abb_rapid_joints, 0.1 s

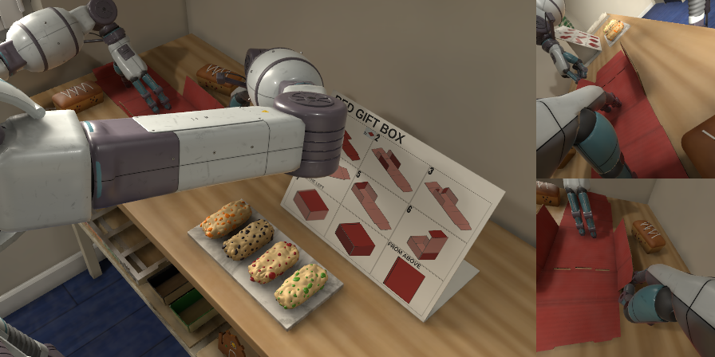R joints 83 24 -98 75 89 -50 5, 704 23 34, -31 -6 -95, 63 73 -26, 0, tips 44 96 117, 40 136 150, 8 50 81. L joints 40 40 -22 72 81 -87 -95, 682 389 13, 18 1 -98, 11 99 3, 119, tips 16 16 150, 31 -149 144, -3 -159 148. Torso joints 565. Base. Camera -119 -759 938, 56 46 -68, 64 -77 0
T_ROB_R: MoveAbsJ [82.6,24.4,-98.2,75.4,89.5,-50.2,4.7], vmax, fine, tool0;
T_ROB_R: g_MoveTo 0.0;
T_ROB_R: Set_thumb [44.1,96.2,116.9];
T_ROB_R: Set_index [40.0,136.1,150.0];
T_ROB_R: Set_middle [7.9,49.7,80.5];
T_ROB_L: MoveAbsJ [39.9,39.9,-21.9,71.8,80.8,-86.9,-95.4], vmax, fine, tool0;
T_ROB_L: g_MoveTo 119.0;
T_ROB_L: Set_thumb [15.9,16.0,150.4];
T_ROB_L: Set_index [31.2,-148.8,144.4];
T_ROB_L: Set_middle [-2.6,-158.9,148.5];
Set_torso [565.1];
Set_base [0.0,0.0,0.0];

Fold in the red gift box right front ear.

T_ROB_R: MoveAbsJ [80.7,28.3,-96.9,81.5,87.1,-44.6,6.9], vmax, fine, tool0;
T_ROB_R: Set_thumb [44.4,95.7,117.4];
T_ROB_R: Set_index [40.8,136.1,149.9];
T_ROB_R: Set_middle [8.0,49.7,80.4];
T_ROB_L: MoveAbsJ [40.2,39.3,-22.2,70.1,80.4,-86.6,-96.6], vmax, fine, tool0;
T_ROB_L: Set_thumb [19.4,14.8,151.3];
T_ROB_L: Set_index [32.4,-146.1,146.0];
T_ROB_L: Set_middle [2.8,-154.0,150.1];
Set_torso [563.5];
Set_base [-0.1,-0.1,0.0];
